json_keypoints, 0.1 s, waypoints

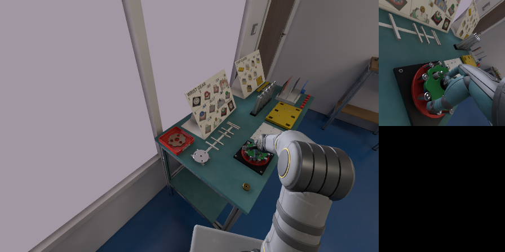R 544 -57 857, -4 -7 -100, 99 -12 -3, 57, tips 12 3 104, 17 35 53, 2 111 100. Base. Camera 21 175 1481, 72 15 -68, 20 -98 0
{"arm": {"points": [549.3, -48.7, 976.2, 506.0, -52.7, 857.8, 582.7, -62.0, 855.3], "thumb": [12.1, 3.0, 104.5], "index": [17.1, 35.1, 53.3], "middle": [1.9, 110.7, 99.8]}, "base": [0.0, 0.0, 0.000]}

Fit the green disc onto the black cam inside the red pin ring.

{"arm": {"points": [548.5, -48.9, 976.2, 513.1, -53.4, 857.4, 575.5, -60.9, 855.7], "thumb": [11.9, 18.4, 104.1], "index": [17.3, 34.2, 53.8], "middle": [2.9, 98.8, 105.6]}, "base": [0.0, 0.8, -0.001]}
